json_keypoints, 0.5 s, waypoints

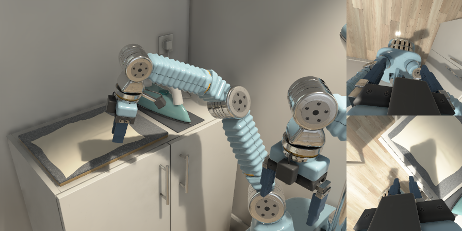R 413 -485 940, 15 -24 -96, -50 -85 13, 27. L 313 -20 957, 0 0 -100, 0 -100 0, 94. Camera 816 200 1428, -58 -66 -48, -75 66 0
{"right": {"points": [395.0, -456.3, 1055.0, 425.2, -465.3, 936.9, 401.8, -505.1, 943.1]}, "left": {"points": [312.8, -20.2, 1076.9, 312.7, -77.1, 956.8, 312.8, 36.9, 956.9]}}

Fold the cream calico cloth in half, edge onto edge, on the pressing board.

{"right": {"points": [503.7, -530.5, 980.0, 552.7, -562.3, 872.6, 514.3, -588.8, 873.1]}, "left": {"points": [312.4, -19.8, 1076.6, 312.2, -76.8, 956.5, 312.3, 37.2, 956.6]}}
